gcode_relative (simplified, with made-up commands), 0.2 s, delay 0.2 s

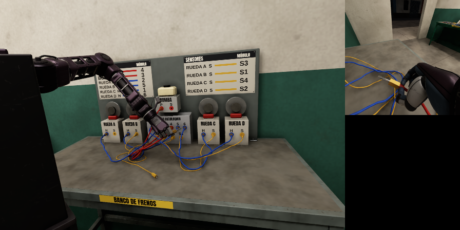R -65 -594 136, -2 -57 -82, -95 27 -17, 0, tips 14 29 91, 16 46 92, 5 38 53, -8 36 47, -18 35 43. Base. Camera -701 -34 423, 72 -66 -22, -68 -73 -7

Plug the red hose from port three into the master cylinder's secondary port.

G91 G1 X9.5 Y-7.1 Z8.4 A-0.3 B-0.1 C4.8 S0.0
